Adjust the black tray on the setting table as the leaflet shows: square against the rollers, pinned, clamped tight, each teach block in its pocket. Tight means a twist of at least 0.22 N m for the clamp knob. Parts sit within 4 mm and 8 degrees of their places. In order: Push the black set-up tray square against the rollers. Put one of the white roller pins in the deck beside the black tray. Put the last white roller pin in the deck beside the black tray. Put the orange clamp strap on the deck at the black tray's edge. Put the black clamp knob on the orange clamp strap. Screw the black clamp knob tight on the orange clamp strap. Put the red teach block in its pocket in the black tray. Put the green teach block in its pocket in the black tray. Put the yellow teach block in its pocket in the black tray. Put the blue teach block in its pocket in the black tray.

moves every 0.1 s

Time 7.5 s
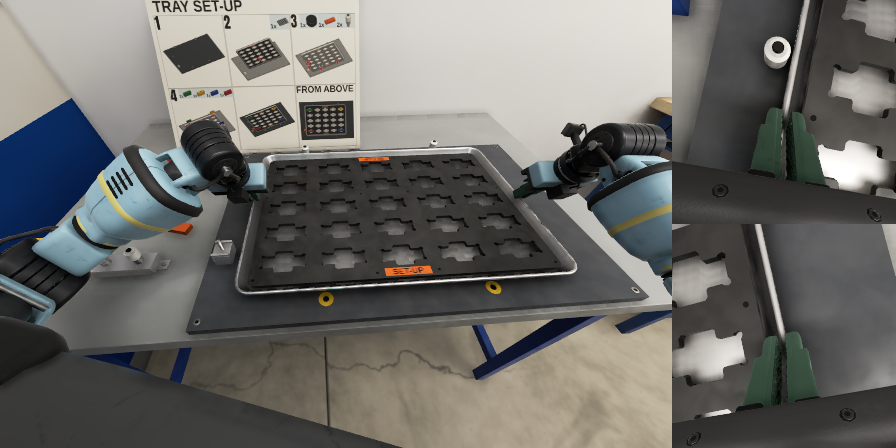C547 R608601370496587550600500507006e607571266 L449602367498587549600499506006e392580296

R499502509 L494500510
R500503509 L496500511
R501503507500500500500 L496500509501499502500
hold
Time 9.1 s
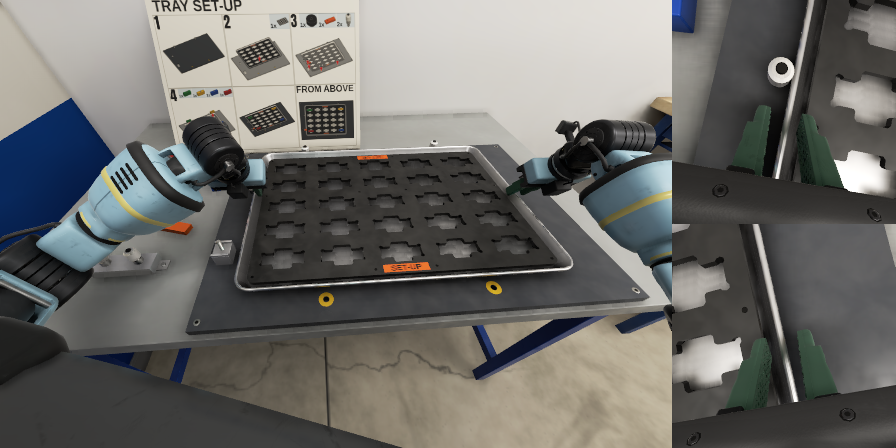C547 R608601372497587550600500507024e605568269 L447601370496586550600500507024e393579297

R504468487500502500500 L500475500
R508467473500505501500 L500470500
R512475461500507500500e527510473 L500474500
R515486453499507500500e528515466 L500483500
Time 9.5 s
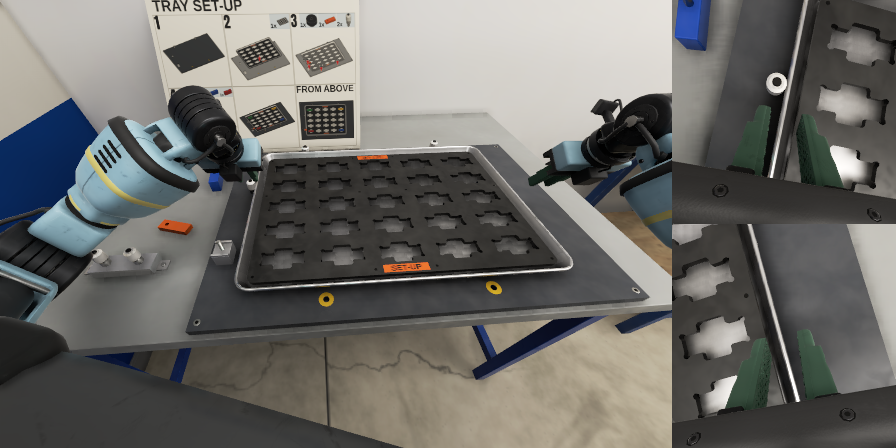C547 R611588364499586550600500502024e613569262 L448591370497586550600500507024e395574299

R516492450499508500500 L500492500
R515493450500508500500
R515494449500508500500
R515494448499509500500
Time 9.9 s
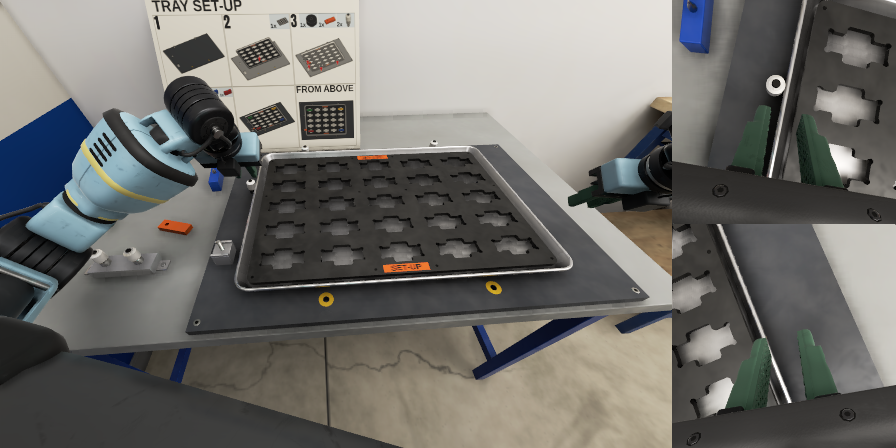C547 R618584340506586550599500488024e625573244 L447588370496586550600500507024e395573300

R515494448499509500500
R515494449499508500500
R515494449500508500500e518494454
R516494449500508500500e516490451
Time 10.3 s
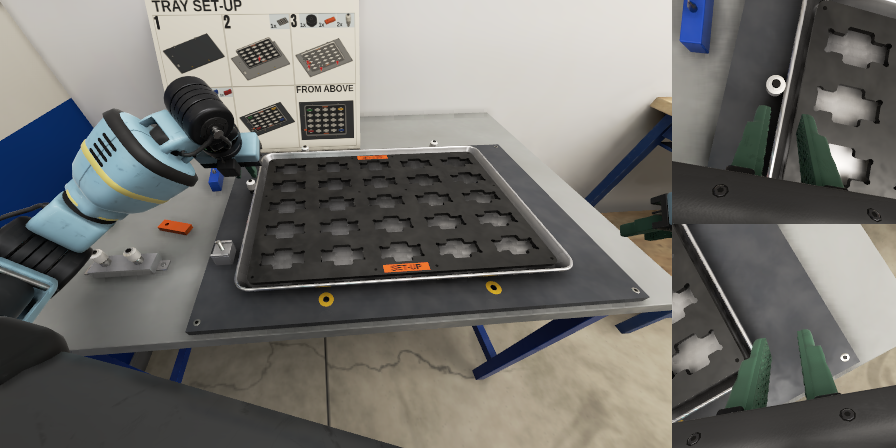C547 R625582317513586549597500476024e634572224 L447588370496586550600500507024e395573300

R516494448499508500500
R515493451499508500500
R510495465500506500500
R506497479500504500500
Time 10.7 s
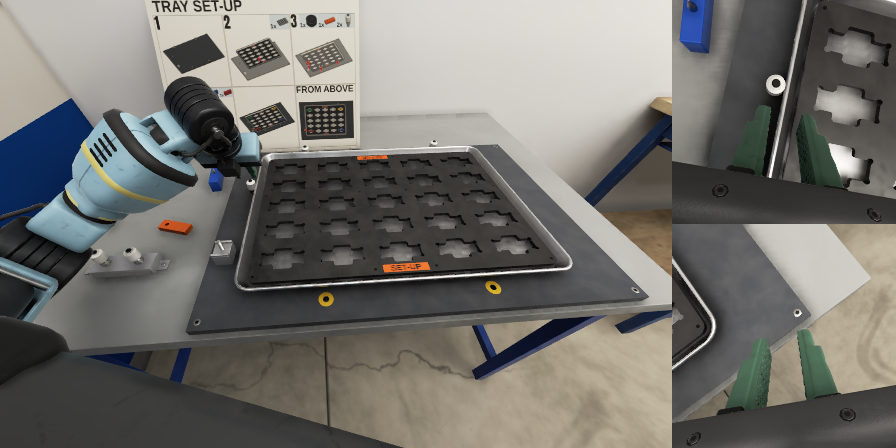C547 R631580299518586547594500466024e639562202 L447588370496586550600500507024e395573300

R504498486e503475479
R503498487500502500500e502476480
R503498486500502500500
R502498487
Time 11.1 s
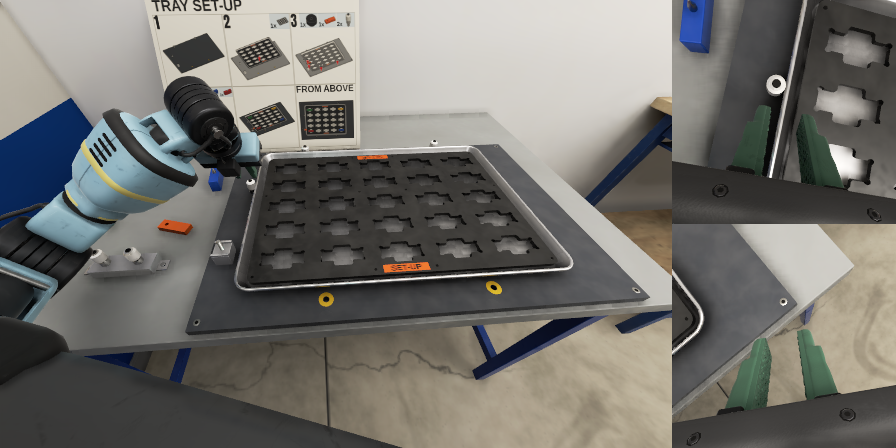C547 R633579291519586547592500462024e640553194 L447588370496586550600500507024e395573300

R504498486499502500500
R505499483499503500500
R505499483500503500500
R503500489
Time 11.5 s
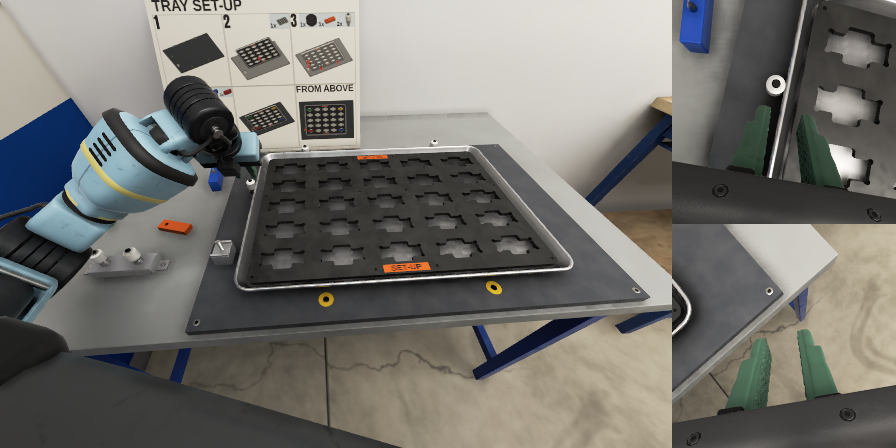C547 R635578284521586546591500458024e638565192 L447587370496586550600500507024e395573300

hold
hold
hold
hold
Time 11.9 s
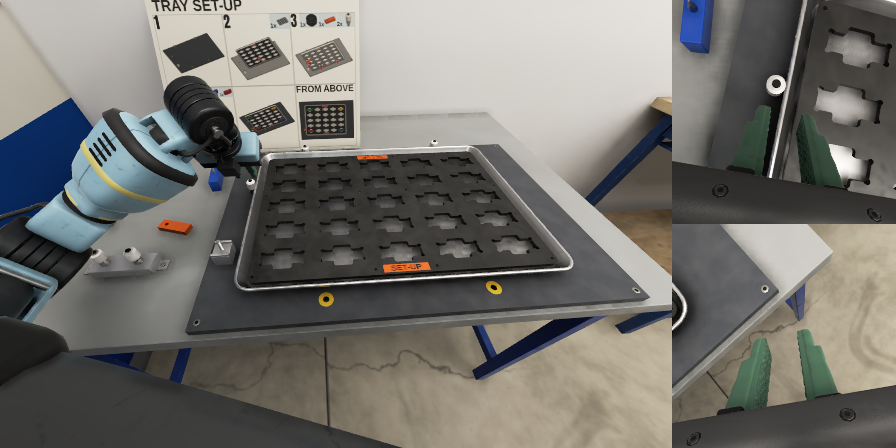C547 R635578283521586545591500458024e637566191 L447587370496586550600500507024e395573300

B498496500
B494490501
B491483502
R502500498 B488478503
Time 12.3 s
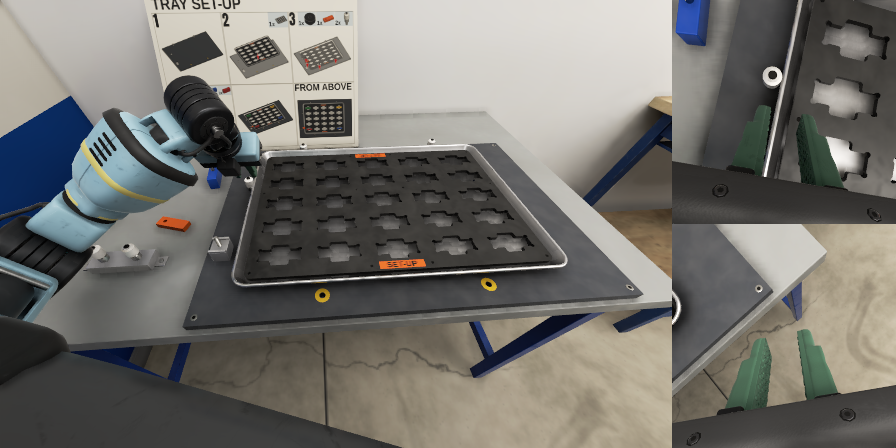C547 R635578283522586545591500458024e638566191 L448588370496586550600500507024e395573300

B486473503
B484469503
B482467503
B481466504
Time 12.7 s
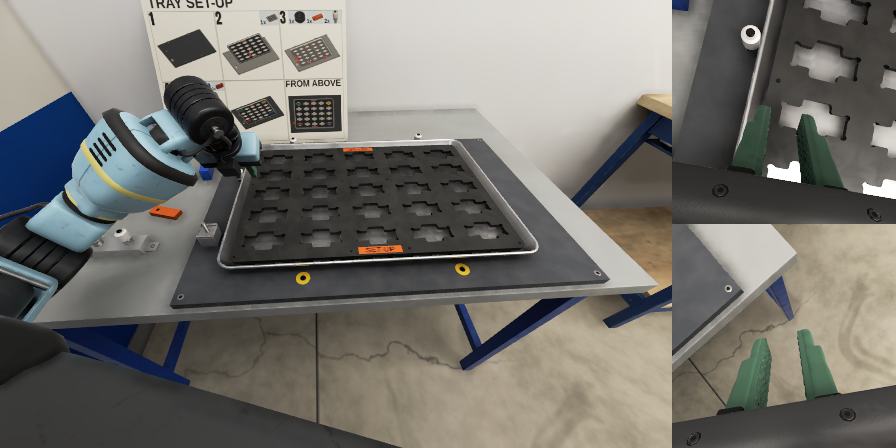C547 R635578283521586545591500458024e638566191 L447588370496586550600500507024e395573300

B482465504
B482466504
B483468504
B485472503
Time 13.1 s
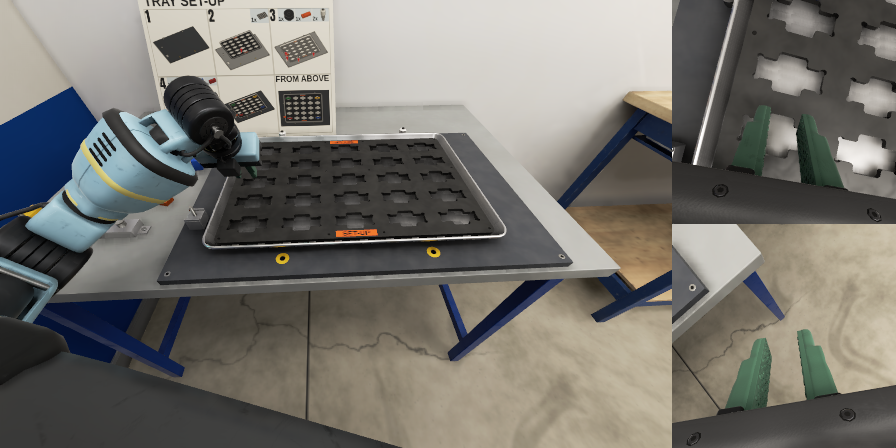C547 R635578283521586545591500458024e637566192 L447587370496586550600500507024e394573300

B487476502
B490482502
B493487502
B497493501
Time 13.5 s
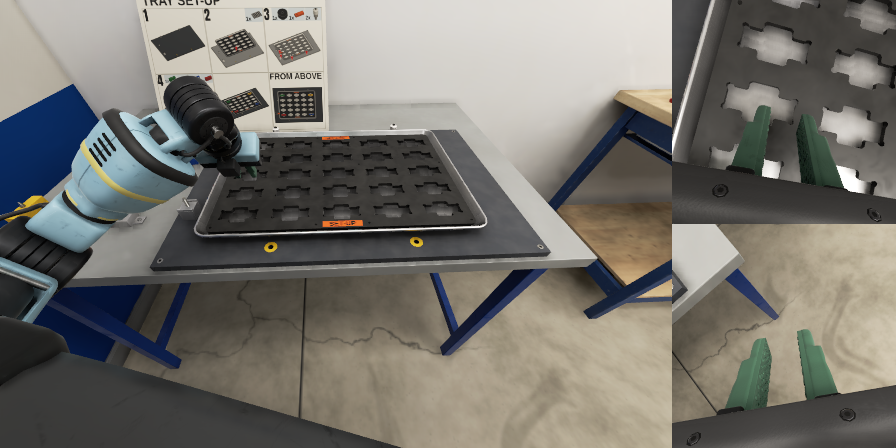C547 R635578283521586546591500458024e637566192 L447587370496586550600500507024e394573300

hold
hold
hold
hold
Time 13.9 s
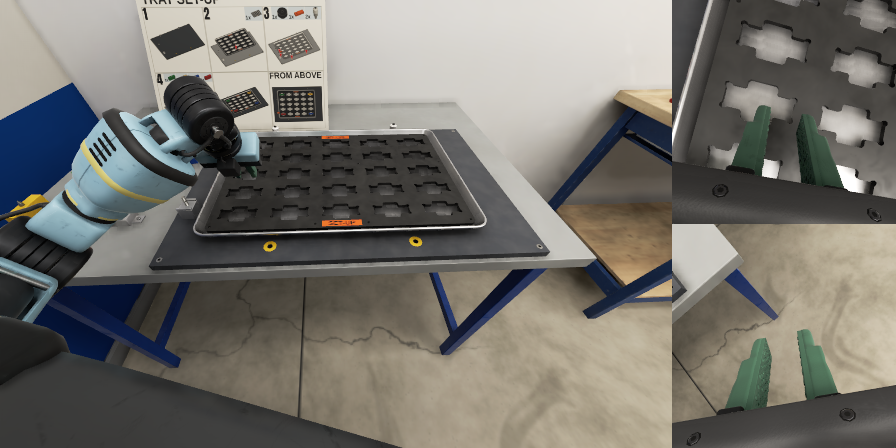C547 R635578283521586545591500458024e638566191 L448588370496586550600500507024e395573300

hold
hold
hold
L490500498500501500521
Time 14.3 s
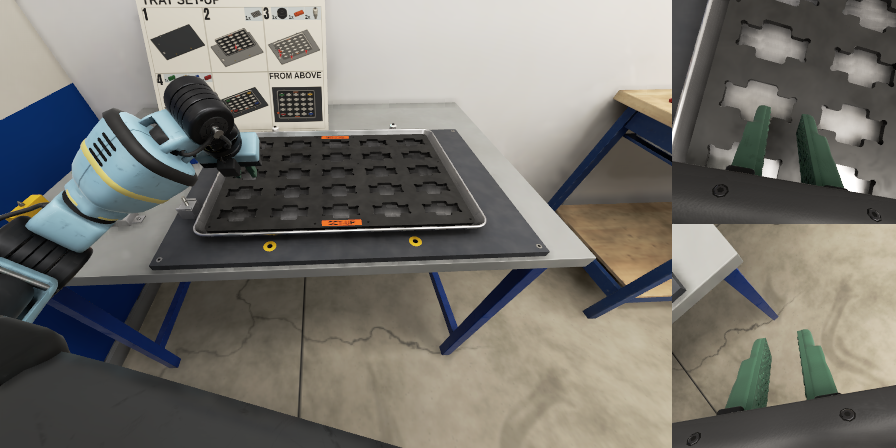C547 R635578283521586545591500458024e637566192 L447587370496586550600500507024e395573300

L478500496499502500500
L463501495499503500500
L454501494499504500500
L450502492498505500500
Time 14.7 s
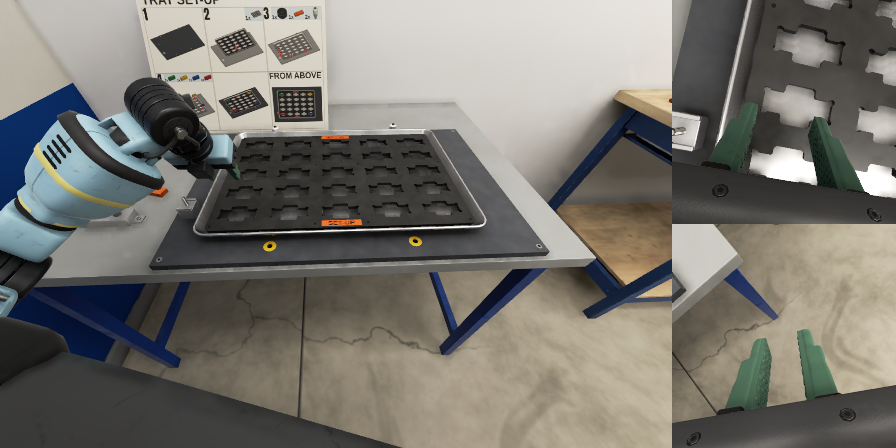C547 R635578283521586546591500458024e637566191 L433588368498587549600500503045e383571292

L449502492498505500500
L449501492498504501500
L449501491498504501500
L449502491498505500500
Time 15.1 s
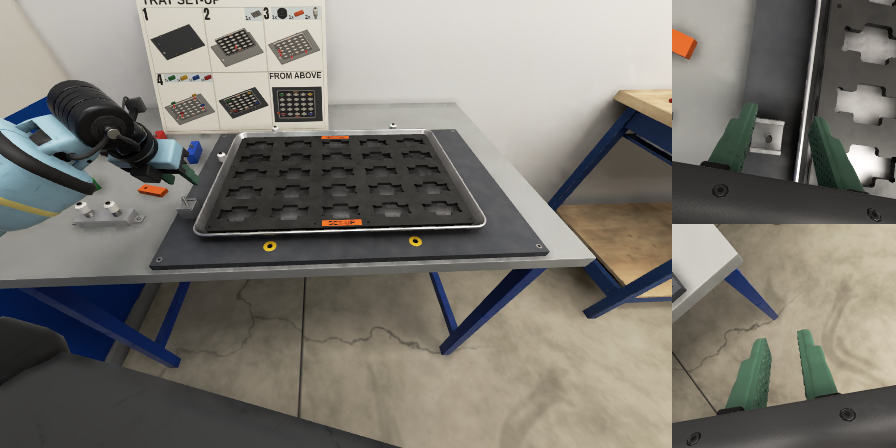C547 R635578283521586546591500458024e637566192 L411588364501588547600501496045e368565279

L448502492498505500500
L449502492498504500500
L450502492498504500500
L449502492498505501500
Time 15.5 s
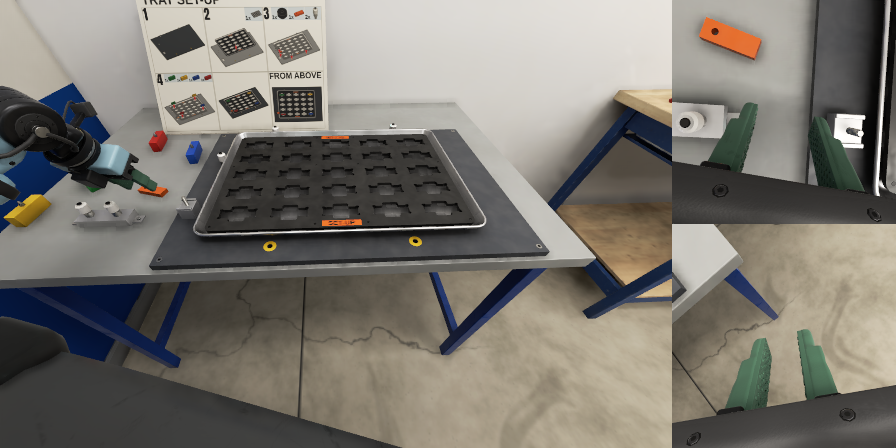C547 R635578283521586546591500458024e637566192 L388589361505589545599500489045e359554266

L449501491498505501500
L449501491498504500500
L450502492498504500500
L450503492498505500500
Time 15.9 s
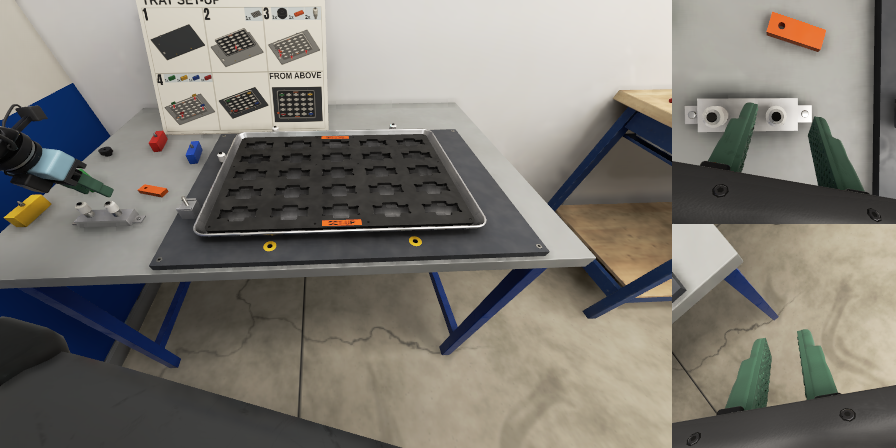C547 R635578283521586546591500458024e637566192 L366589357507590542598501482045e355544258

L454504492498504500500
L467507494498503500500
L481510496
L492507499
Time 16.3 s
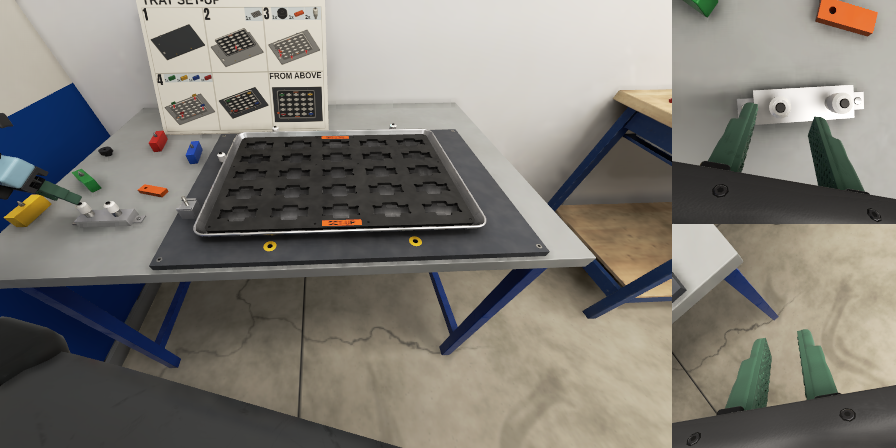C547 R635578283521586545591500458024e638566192 L351592355509591540597500478045e355542257

hold
L500500500
hold
L500501500
L501505501
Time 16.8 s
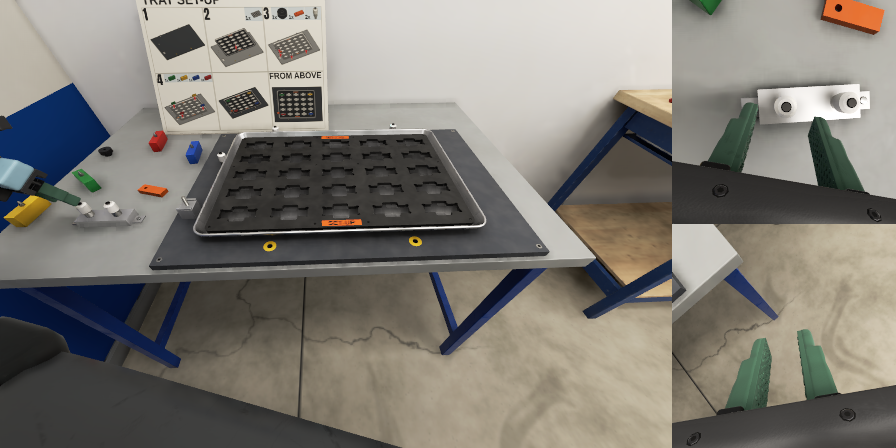C547 R635578283521586545591500458024e637566192 L350592355509591540598500478045e355542257

L502511502
L502517504
L502520504
L501518503
